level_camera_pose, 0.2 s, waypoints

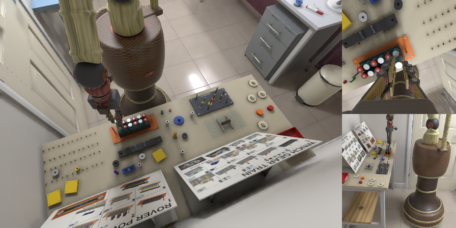R -213 660 331, 0 100 0, -100 0 0, 16. Base. Camera 774, 2 88 48, 100 -2 0
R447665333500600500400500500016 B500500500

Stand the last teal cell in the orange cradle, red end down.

R447666333500600500400500500000
